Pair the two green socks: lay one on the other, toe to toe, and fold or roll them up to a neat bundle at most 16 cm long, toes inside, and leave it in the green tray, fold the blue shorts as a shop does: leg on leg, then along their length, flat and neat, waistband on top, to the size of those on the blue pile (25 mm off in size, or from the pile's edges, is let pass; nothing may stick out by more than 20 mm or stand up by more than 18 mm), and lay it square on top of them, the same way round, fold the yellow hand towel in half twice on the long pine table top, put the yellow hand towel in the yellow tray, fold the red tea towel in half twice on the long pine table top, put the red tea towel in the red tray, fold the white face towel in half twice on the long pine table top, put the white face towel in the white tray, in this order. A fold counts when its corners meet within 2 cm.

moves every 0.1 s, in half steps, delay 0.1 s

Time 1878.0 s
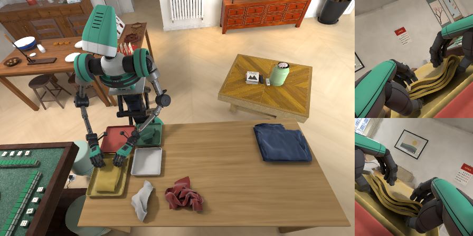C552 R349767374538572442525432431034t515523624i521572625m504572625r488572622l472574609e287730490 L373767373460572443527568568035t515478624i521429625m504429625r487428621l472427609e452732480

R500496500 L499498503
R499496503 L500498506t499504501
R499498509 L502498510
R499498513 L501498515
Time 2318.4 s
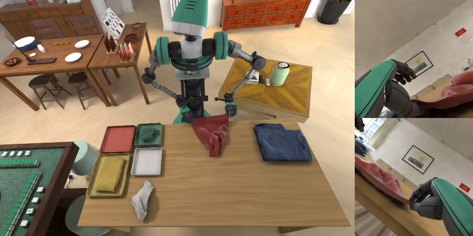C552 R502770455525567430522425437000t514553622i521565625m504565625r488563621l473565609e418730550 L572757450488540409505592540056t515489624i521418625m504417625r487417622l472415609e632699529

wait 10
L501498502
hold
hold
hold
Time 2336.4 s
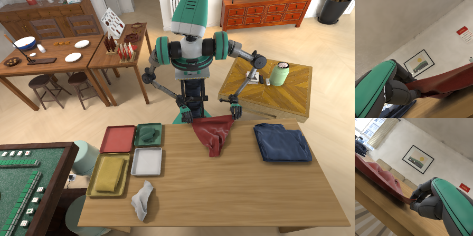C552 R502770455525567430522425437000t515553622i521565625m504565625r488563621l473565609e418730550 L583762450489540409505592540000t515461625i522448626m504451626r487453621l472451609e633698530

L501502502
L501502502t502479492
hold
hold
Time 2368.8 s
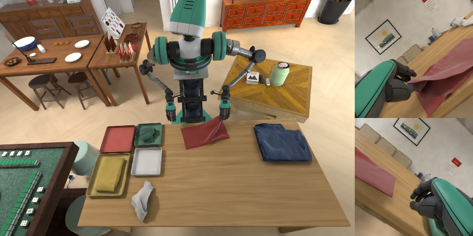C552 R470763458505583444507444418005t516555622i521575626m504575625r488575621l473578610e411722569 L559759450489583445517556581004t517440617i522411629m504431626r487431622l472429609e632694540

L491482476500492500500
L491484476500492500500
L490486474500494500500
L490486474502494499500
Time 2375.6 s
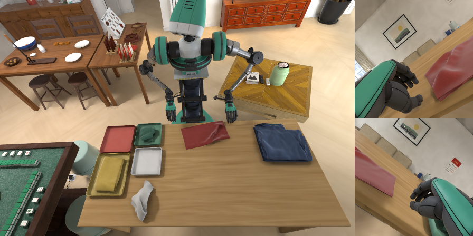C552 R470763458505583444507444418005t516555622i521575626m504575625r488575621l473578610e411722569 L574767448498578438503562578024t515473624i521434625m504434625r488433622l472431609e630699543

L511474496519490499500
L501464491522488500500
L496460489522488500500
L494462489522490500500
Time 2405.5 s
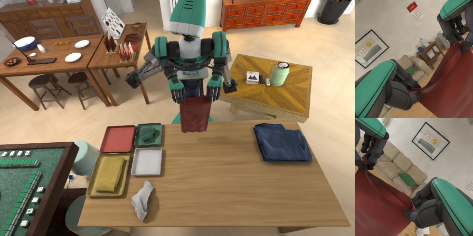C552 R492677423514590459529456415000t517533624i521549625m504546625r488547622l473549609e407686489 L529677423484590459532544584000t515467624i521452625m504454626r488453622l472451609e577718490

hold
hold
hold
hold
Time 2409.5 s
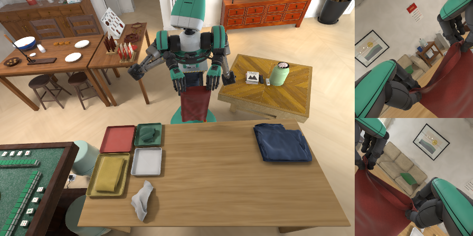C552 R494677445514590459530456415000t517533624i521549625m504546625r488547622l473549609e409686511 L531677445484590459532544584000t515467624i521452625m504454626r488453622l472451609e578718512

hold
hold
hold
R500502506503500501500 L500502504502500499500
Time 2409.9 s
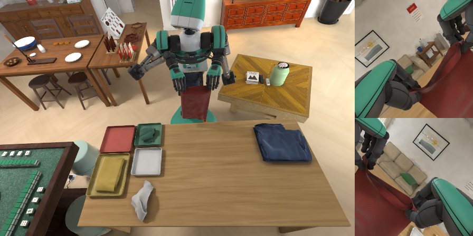C552 R494677446514590459530456415000t517533624i521549625m504546625r488547622l473549609e409686511 L531677446484590459532544584000t515467624i521452625m504454626r488453622l472451609e578718512

R499504513505500502500 L498504511504500499500
R498508522508500504500 L496506523509500497500
R498514529512500504500 L494512530513500495500e512490493
R498522535517500504500 L494520536517500494500t501489497i499507497e523486493
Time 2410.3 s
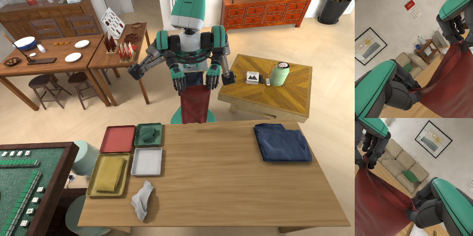C552 R494679449513592463530461413000t517533624i521549625m504546625r488547622l473549609e408685511 L531678449486592463532540586000t515467624i521452625m504454626r488453622l472451609e578718512

R499528539520500508500 L495528538521500492500t501487496i499508497m501503498e516490496
R501534542525500510500 L496532540524500491500t501485495i499509496m501504497e509492497
R502538540525500510500t499512497i499492497m500497499 L497538537526500490500t502483494i499510496e522486496
R501544532522500507500t499514495i499491496 L499544530522502492500t502481493i499511495m500505497e537490503
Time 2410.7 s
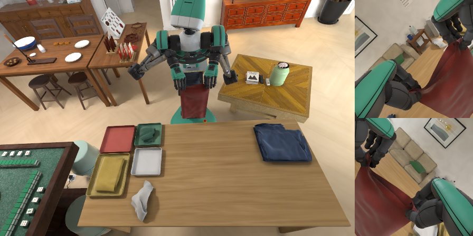C552 R493685458508597477532476408000t517533624i521549625m504546625r488547622l473549609e409685511 L530685458491597477534524591000t515466624i521451625m504453625r488453622l472451609e582716511

R501548521515500505500t499512497i499492497 L501546521515502494500t502480493i498513495e541496512
R500550513508500504500t499510497i500493497 L501550515507500497500e544504522
R500552506m500498498 L499552509e545508530
R500554504 L500554504e536514534
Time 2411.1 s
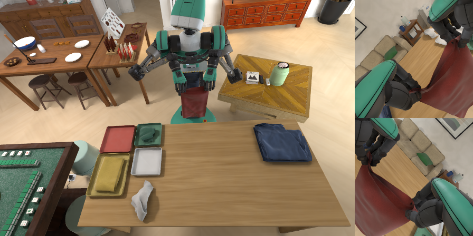C552 R494696462505599486532486407000t517533625i521548625m504546625r488547622l473549609e409688512 L530696462495599486535514593000t515466624i521452625m504454625r488453622l472451609e590715513

R500554504 L499554503
R499550503 L501550502t502482494i499511496m501504498
R498542501 L501542502t501488497i500508497m501503499
R500530500 L501530502t501490497i500507497m501502499
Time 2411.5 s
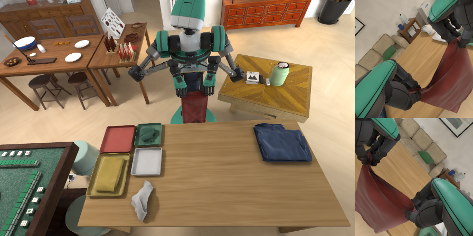C552 R494707463505599486532486407000t517532625i521547624m504546625r488547622l473549609e407693516 L530707463495599486535514593000t515466624i521451625m504454625r488453622l472451609e596719520

R499518503 L501518502
R498508501 L500508500
R500502500
hold
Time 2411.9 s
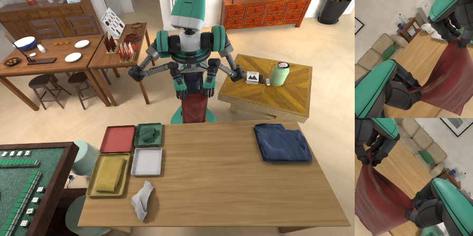C552 R493711463505599486532485407000t517532625i521547624m504546625r488547622l473549609e406694517 L530710463495599486535514593000t515466624i522451625m505453626r488453622l472451609e598720524

hold
hold
hold
hold
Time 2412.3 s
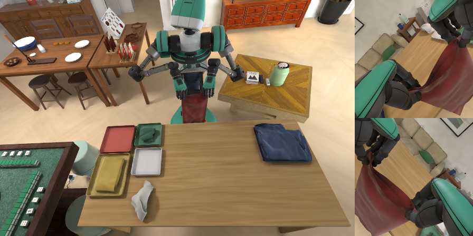C552 R494711463505599486532486407000t517532625i521547624m504546625r488547622l473549609e406694517 L530710463495599486535514593000t515466624i522451625m505453626r488453622l472451609e598720524

R499500496 L500500496
R500502487 L500500489
R500504477497500499500 L500502477498500501500
R499506468 L500506466496500501500
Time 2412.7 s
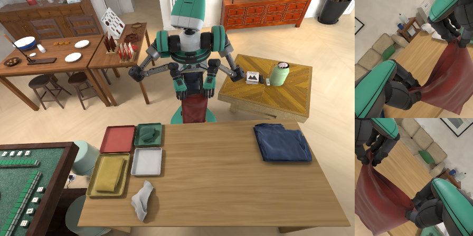C552 R493711461505599486532485407000t517532625i521547624m504546625r488547622l473549609e406695517 L530710461495599486535515592000t515466624i522451625m505453626r488453622l472451609e597720523

R499510458496500500500 L501510457496500501500
R498510449493500498500 L501512452494500502500t501490497
R499512447492500496500t499513497i499494498 L500512449493500503500t501488496i498509497m500504498
R500512449492500496500t499515496i499493497m501497499 L499512447493500503500t501486495i498510496
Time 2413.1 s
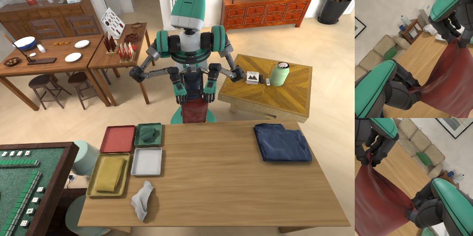C552 R493713451506598483532482407000t517532625i521547624m504546625r488547622l473549609e408696516 L530713452494598483535518592000t515466624i522451625m505453626r488453622l472451609e597720522

R500514449492500496500t499517495i498492497e507502495 L501514446493500503500t501484495i498511496m500505498
R497516448492500496500t500518494i498490496m501496498 L502516448491500503500t502482494i498512495m500505497
R498516449490500497500t500519493i498488495m500495497 L502518448491500503500t502480493i498513495m500506497
R499518451490500497500t500521492i499487494 L501520451491500503500m501505497
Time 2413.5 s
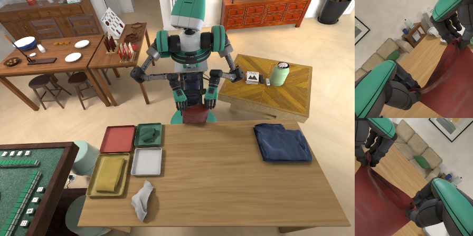C552 R493716440508597478532477408000t517534625i521549625m505546625r488547622l473549609e409696515 L530716440492597478535524591000t514466624i519451625m504454625r488453622l472451609e595720521

R496520450488502496500 L501520451489498504500
R496522450488502496500 L501522451487498505500
R499524451488502496500 L501524451487498505500
R501526451488502496500 L501526451487498505500
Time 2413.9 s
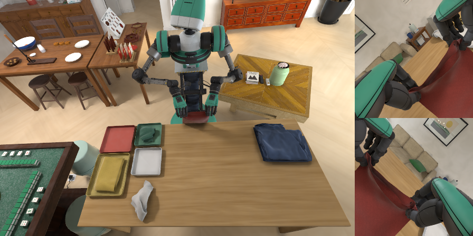C552 R493721429510595470531469410000t518535624i524549625m504545624r488547622l473549609e412699515 L530720429489595471533531589000t514466624i517451625m505454625r488453622l472451609e593721521

R499526451488502496500 L501528451489496504500
R500526453488502496500 L501528452488496502500
R498528454488504496500 L501526452488498502500
R498530456488504496500e519512495 L502528454489498504500
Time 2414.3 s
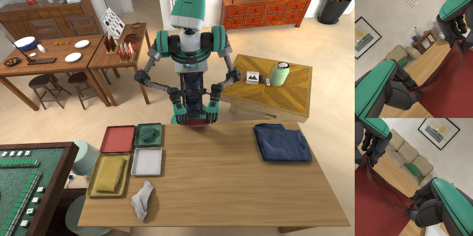C552 R493727419512592463528461412000t517535624i524549625m504545624r488547622l473549609e415702514 L530726418488592463530539587000t514466624i517451625m505454625r488453622l472451609e590722521

R500528455490502495500 L502530454489498504500
R500528453490502497500 L502530454489496504500
R500530453490504497500 L500530455491496503500
R500532453490504497500 L500532455491498503500
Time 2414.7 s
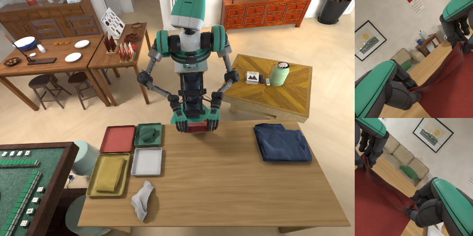C552 R492733408513589456526455415000t517535624i524549625m504545624r488547622l473549609e420705512 L530732408486589456528546584000t514466624i517451625m505454625r488453622l472451609e587722520

R498532456490502497500 L501534457490498502500
R499532458490502497500 L502534459492498501500
R499530464493502498500 L499530464494498502500
R500526470495502498500 L500524470494498502500
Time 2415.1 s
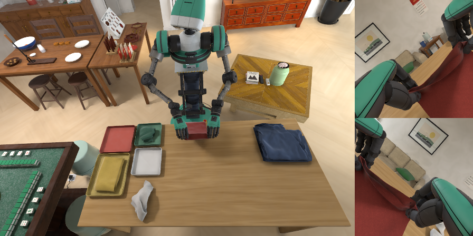C552 R492740399514586451523449417000t517535624i524549625m504545624r488547622l473549609e427708510 L530740398485586452526551582000t514466624i517451625m505454625r488453622l472451609e582722517

R499516479 L499516481
R500508489497502499500t499513496i496490496m501498499 L500510489498498501500t503482494i503512495m500505497
R500502496t499508498i496493498m501499500 L500504496498498501500t502488497i503509497m500503498
Ri497492497 Lt502490497i502508497
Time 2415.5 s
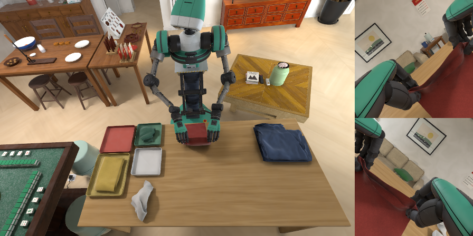C552 R492743395514585449522447418000t517535624i523550626m504545624r488547622l473549609e432709509 L529743394485585450525553581000t515466624i520451625m504453625r488453622l472451609e579721515

hold
Rt500510497
Lm500503499
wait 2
R499498503500498500500 L500498504
R498498507 L499498509
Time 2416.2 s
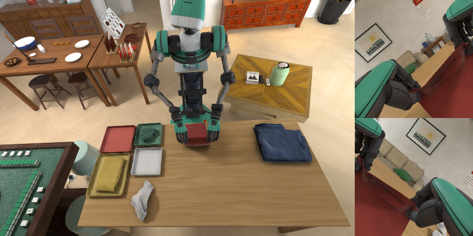C552 R492743395514585449522447418000t516534625i522549625m504545625r488547622l473549609e432710509 L529743394485585449524553581000t515467624i521452625m504454626r488453622l472451609e579721515

R497498514498496501500 L499500515500498500500
R496500523500494500500 L498500524500496500500
R495500532500494500500 L496498536500496500500
R494500536500494500500t500511497i498492497m500498499 L495498543500496500500
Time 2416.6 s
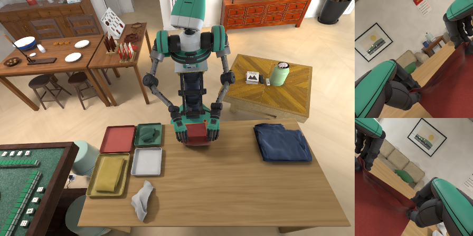C552 R492743397515585449524447419000t516534625i522549625m504545625r488547622l473549609e429710511 L529743398485585449523553582000t515467624i521452625m504454626r488453622l472451609e579723518

R495502538497496499500t500510497 L495504544497498499500t501488496
R496506540t500512496i498491497e474512527 L494508547t501486496i499508497m500503498
R496512540497500499500t500513496e477518530 L496512546496500501500t502484495i499509497m500504498
R493516539495500498500t500512496e481524535 L495514544494500502500t501486496i499508497m500503498
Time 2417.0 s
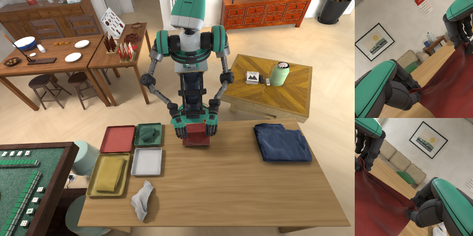C552 R491744406517584448526446420000t516534625i521549625m504545625r488547622l473549609e423712516 L528744407486584448522554581000t515467624i521452625m504454625r488453622l472451609e580729526

R493520539495500498500t500509497i499492497m500499499e484526538 L495520543494500502500t501484495i498509496
R493518539493500498500e487524539 L495518543494500502500t501488496i498508497
R495518538493500498500 L495520543494500502500t500490497i498507497
R495522538495500498500t500510497 L495522543494500500500
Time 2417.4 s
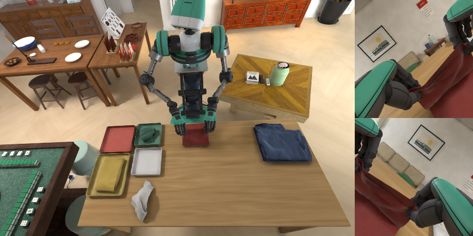C552 R490748414518582445525442423000t516534624i521550625m504545625r488547622l473549609e420718524 L527747416485582444521558579000t515466624i522451625m504454625r488453622l472451609e580734536

R494524536495500498500 L494526541494500500500m501502499
R496526536495500498500 L496528540494500502500
R496526536495500498500 L498528539494500502500
R496526536495500498500 L496526540494500502500
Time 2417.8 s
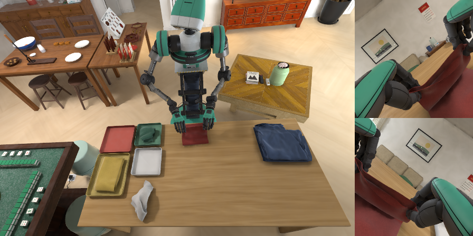C552 R489753422519579442524439425000t516534624i521549625m504545625r488547622l473549609e419723533 L526752425484579441520561576000t515466624i522451625m504453625r488453622l472451609e579738546

R496528536493500498500 L495526538494500500500
R496528536493500498500 L497528537494500500500
R496528536493500498500 L498528539494500502500
R498528535493500498500 L499528539494500502500
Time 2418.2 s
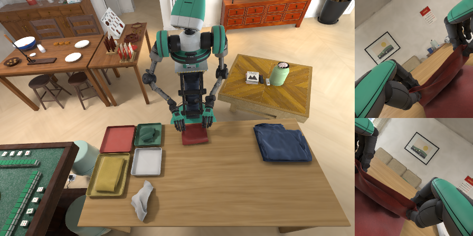C552 R488758429520576438524435428000t516534624i521549625m504545625r488547622l473549609e421729543 L525758433484576437520565573000t515466624i522451625m505453625r488453622l472451609e575740557

R499528537493500498500 L499526539494500502500
R499526537493500498500 L499526539492500501500
R500524534495500498500 L500524534
R499522530495500498500 L500522530496500501500
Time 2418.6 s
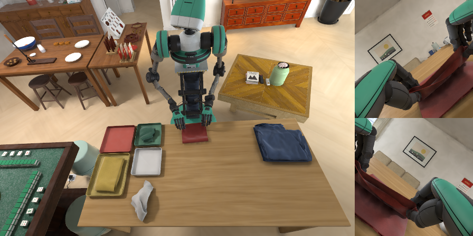C552 R488764437521573434523431431000t516534624i521549625m504545625r488547622l473549609e426735555 L525764441483573433519569570000t515466624i522451625m505453626r488453622l472451609e571741568

R500516522 L500514522496500501500
R500512513 L500510513
R500504506 L500504506498500501500
R499502503
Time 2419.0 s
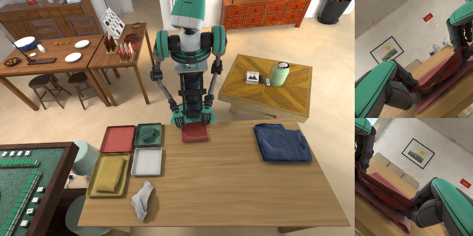C552 R488767441522571433522429433000t516534624i521549625m504545625r488547622l473549609e432738564 L525767446482571432518571568000t515466624i522451625m505453625r488453622l472451609e567741574

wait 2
L500500500
hold
R499500503497500499500 L503500501
R498500505 L503502501498500501500
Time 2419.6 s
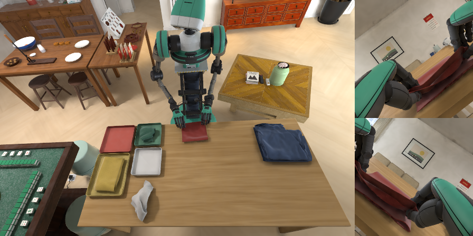C552 R488768442522571433522429433000t516534624i521549625m504545625r488547622l473549609e433738564 L525767446482570431518571568000t515466624i522451625m505453625r488453622l472451609e566740574

R496502508 L503502503
R496502506
R497502503498500501500 L503500501
Rt500511497i499492497 Lt501489497m500503498
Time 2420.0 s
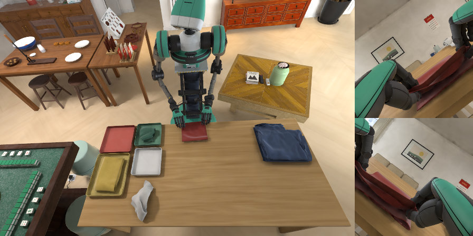C552 R487768443522570432522428434000t516534624i521549625m504545625r488547622l473549609e435738567 L525768447482570431518572567000t515466624i522451625m505453626r488453622l472451609e566740575

Rt500513496i499491496m500498499 L503500501498500501500t501487496i499509496m500504498
R498500501t501515495i498490496m500497499 Lt501485496i498510496
Rt501517494i498488495 Lt501484494i498511495m500505497
Rt501518493m501496498 Lt502482494i498513495
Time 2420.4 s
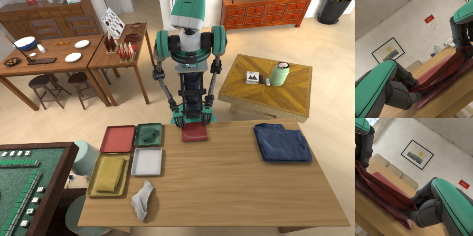C552 R487768443522569432522428434000t516535624i522550626m504545625r488547622l473549609e436739567 L526768447481569430517572567000t515465624i522450625m504453626r488453622l472451609e566740575

Rt501520493i499486494 L502500499t502480493i499514494m501506497
Lt502481493
Rt500513495i497494497m500502499r499505500l499504501 Lt500487495i497507497m500499499r499495501l499496501
Rt499501499i495507500m499513501r499513500l498513501 Lt498499498i495494500m499488500r499487501l499489501
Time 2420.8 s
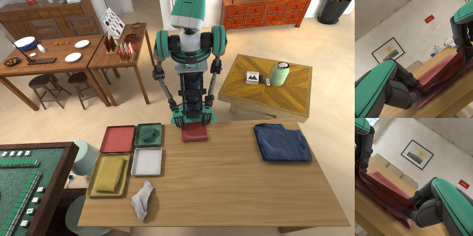C552 R487768443522569431522428434000t517535624i527548625m504546625r488547622l473549609e437739568 L526768447481569430517572567000t517465624i526452625m505453625r488453622l472451609e566740575

Rt498493500i496515501m500522502r500517500l499515501 Lt498507500i496482501m499483500r499483500l500483500
R500498500t499490501i498515500m500518501r501512500l500515500 Lt499510501i498482501m500486500r500488499l501484499
Rt499490501i498514500r501509500l502507499 Li498486499m500489500r501491499l501490499
R501498502499500498500t500496500i499506499l501505499 Lt500504500i499496499m500495500
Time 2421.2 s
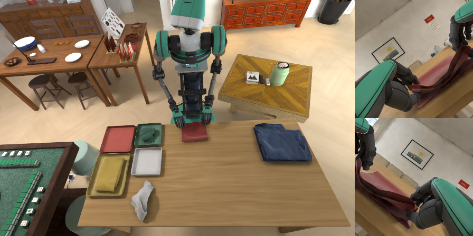C552 R487768443522569431522428434016t515531624i522561626m504564626r487563622l472564610e436739568 L526768447482569430517572567016t515469624i522438626m504439625r487438622l472436610e566740575

Rt500499500i500502500 Lt500501500
Ri500499500
L500498500
L503498501
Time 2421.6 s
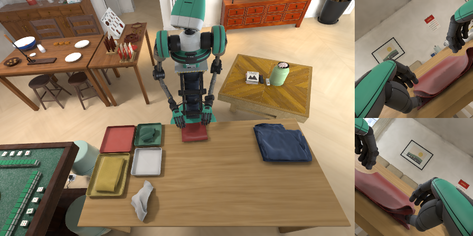C552 R487768443522569431521428434025t515527624i521567625m504567625r488567622l473569609e437739568 L526768447482569430517572567025t515473624i521433625m504434625r488433621l472432609e566740575

R501498502
L503498501
R499498503
R498498501 L500498500
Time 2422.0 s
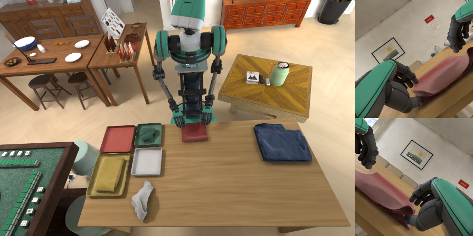C552 R487768444522569431521428434025t515527624i521566625m504567625r488567622l473569609e437739568 L526768447482569430517572567025t515473624i521433625m504434625r488433621l472432609e566740575

hold
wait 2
L501498502
R499498503 L501498504
R496498506 L502500506
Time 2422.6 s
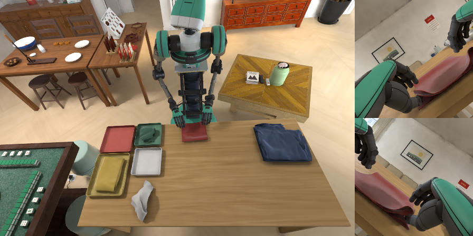C552 R487768444522569431521428434025t515527624i521566625m504567625r488567622l473569609e436739568 L526767447482569430517572567025t515473624i521433625m504434625r488433621l472432609e567740575

R495500508 L505500507
R493500511 L506500511
R492500514 L507500514
R490500519 L508500516500502500500
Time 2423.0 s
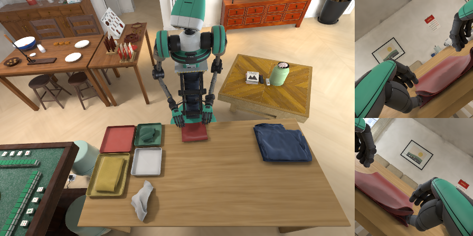C552 R486768445523569431521428434025t515527624i521566625m504567625r488567622l473569609e436739570 L527767448482569430517572567025t515473624i521433625m504434625r488433621l472432609e567740577

R491500521 L507500519
R493500522 L506500521500502500500
R494500524 L508500521500502500500
R493498528 L508500522500502500500
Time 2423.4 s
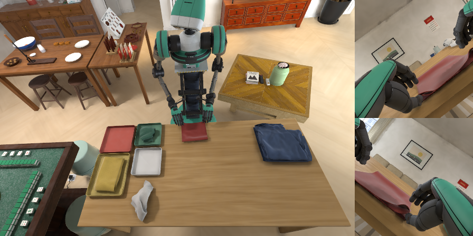C552 R484768449522569431521428434025t515527624i521566625m504567625r488567622l473569609e436738575 L529767452481569430518572567025t515473624i521433625m504434625r488433621l472431609e570739580

R494500530 L507500525500504500500
R495500532497498499500 L506500528498504501500
R495502532 L506500528496504501500
R495502532497498499500 L505500526496504501500
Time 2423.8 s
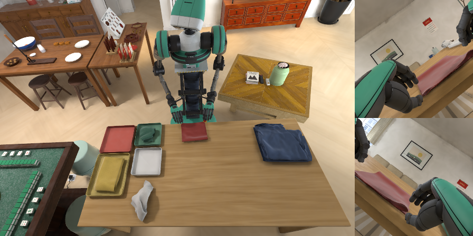C552 R483768456523569431522427435025t515527624i521566625m504567625r488567622l473569609e437737582 L530767458479569430520573566025t515473624i521433625m504434625r488433621l472431609e573738585

R496500529497498499500e538496539 L507500523496504501500
R495500521e535496530 L504502518498504501500
R499502513498500501500e519498516 L502500510
R500500504e507498506 L501500504
